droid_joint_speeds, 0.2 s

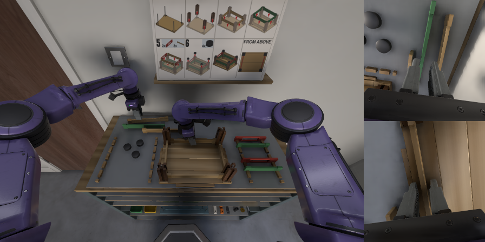R joints 105 12 64 83 -47 -101 8, 515 -62 44, 0 -26 -97, -100 2 0, 24. L joints 111 27 57 64 -34 -94 -34, 629 215 111, 0 0 -100, 100 -2 0, 20. Torso joints 754. Base. Camera 131 -1 590, 69 -1 -72, -1 -100 0

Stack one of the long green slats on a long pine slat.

[0.05, 0.01, 0.01, 0.02, 0.05, -0.03, 0.01, 0.75, 0.00, 0.00, 0.00, 0.00, 0.00, 0.00, 0.00, 0.78, 0.000, 0.000, 0.000, 0.00]
